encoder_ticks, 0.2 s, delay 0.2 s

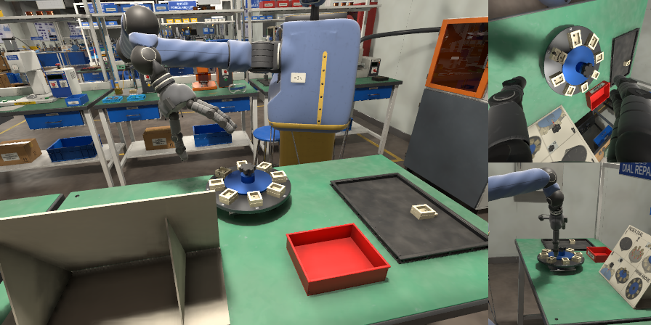R joints 103 62 -90 108 -74 31 50, 712 -280 193, -1 53 -85, -7 84 53, 152, tips 0 -92 177, 15 90 178, -15 90 178. Torso joints 556. Camera 1352 16 473, -86 -24 -46, -25 97 -4
3224,2753,1026,3277,1206,2400,2618,152,0,-92,177,15,90,178,-15,90,178,556

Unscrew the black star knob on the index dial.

3308,2697,936,3295,1213,2400,2666,152,0,-92,177,15,90,178,-15,90,178,554
